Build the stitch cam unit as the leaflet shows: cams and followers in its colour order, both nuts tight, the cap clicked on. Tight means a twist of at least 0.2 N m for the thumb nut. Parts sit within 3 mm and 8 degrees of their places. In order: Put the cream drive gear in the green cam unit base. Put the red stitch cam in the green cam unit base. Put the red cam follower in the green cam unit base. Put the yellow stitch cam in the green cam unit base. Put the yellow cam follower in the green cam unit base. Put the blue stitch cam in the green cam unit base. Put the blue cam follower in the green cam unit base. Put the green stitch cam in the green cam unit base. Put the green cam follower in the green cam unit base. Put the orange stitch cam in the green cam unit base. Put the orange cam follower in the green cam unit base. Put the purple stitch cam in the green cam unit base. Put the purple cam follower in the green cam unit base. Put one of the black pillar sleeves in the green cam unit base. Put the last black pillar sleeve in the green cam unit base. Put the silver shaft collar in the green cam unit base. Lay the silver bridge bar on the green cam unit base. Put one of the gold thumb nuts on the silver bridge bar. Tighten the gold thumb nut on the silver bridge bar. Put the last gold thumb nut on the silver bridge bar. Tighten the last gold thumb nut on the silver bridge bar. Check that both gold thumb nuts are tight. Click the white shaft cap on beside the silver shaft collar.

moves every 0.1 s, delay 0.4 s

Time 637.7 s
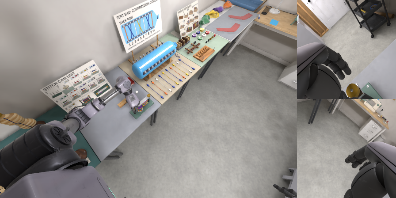C562 R630646213500600501570500571096t515488623i526605624m505606625r484606622l460602603e574612124 L472691335499600501443499582044t515483624i523424625m505424626r489460566l473462560e412637294 E545562

L508500510500480499500
L508500509500480499500
L509499510500480500500
L511500510500480500500
L510501510501481500500
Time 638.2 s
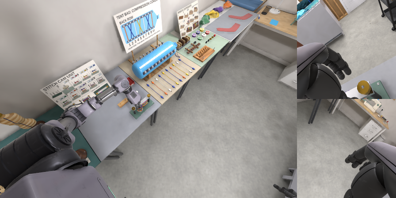C562 R630645213500600501570500571096t515488623i526605624m505606625r484606622l460602603e574612124 L476688339499600500418499557044t515483624i523424625m505424626r489460566l473462560e407634295 E545562

L510501510501481500500
L510500510500480499500t500499500
L510500509500480499500
L509500509501480500500
L510500509501480500500
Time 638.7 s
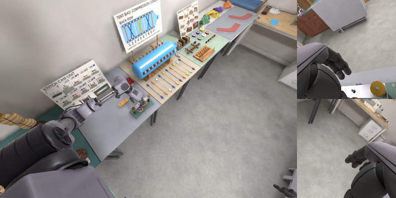C562 R630646213500600501570500571096t515488623i526605624m505606625r484606622l460602603e574612124 L481688344499600500404499529044t515483624i523424625m505424626r489460566l473462560e406634294 E545562

L510500510500480500500
L509500510500480500500
L509500511501480500500
L510500510501480500500
L510500510501481500500i500501500m500501500
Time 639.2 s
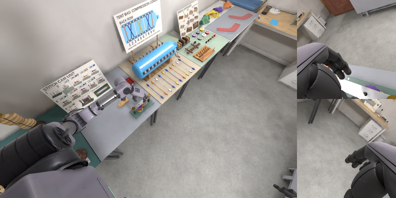C562 R630646213500600501570500571096t515488623i526605624m505606625r484606622l460602603e574612124 L486688349500600499400499493043t515482624i523424625m505424626r489460566l473462560e408638290 E545562

L510500510500480500500
L510500510500480500500
L510499510501480501500
L511499509501480501500
L511500509500480500500
